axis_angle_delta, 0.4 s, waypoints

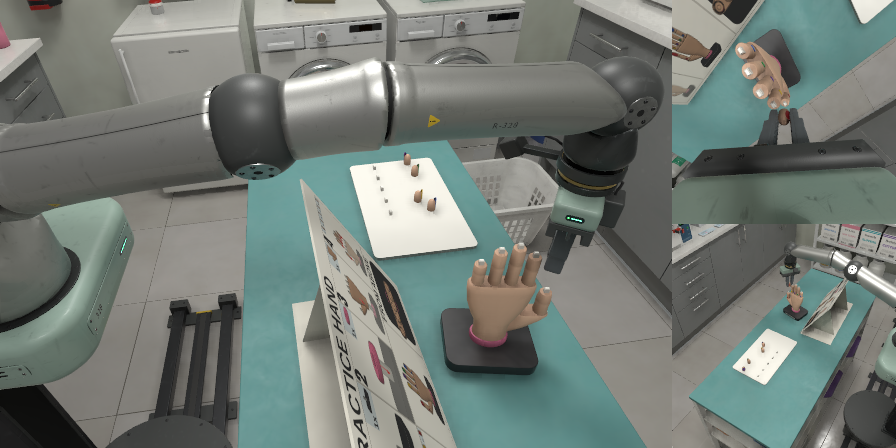R 767 -77 195, -1 0 -100, 58 82 0, 16. Base. Camera 449 -473 623, 6 77 -64, 99 -12 -5

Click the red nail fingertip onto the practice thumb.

position: 0.1 -0.1 -2.9; rotation: -0.07 -0.18 0.98 0.6; gripper: 0.0
base: 0.0 0.0 0.0
